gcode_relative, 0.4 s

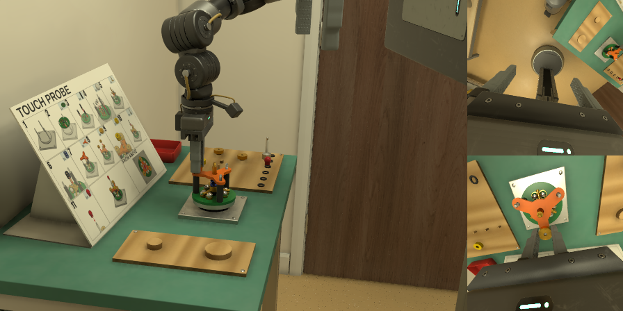R 462 -325 94, -1 0 -100, 34 94 0, 24. L 365 128 452, 0 0 -100, 0 -100 0, 110. Camera 638 967 592, -18 -92 -34, -98 18 3

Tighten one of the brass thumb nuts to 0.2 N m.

T1 G91 G1 X-0.1 Y-0.1 Z0.0 A0.0 B0.0 C-0.2 S39.1
T2 G91 G1 X-0.1 Y-0.1 Z0.0
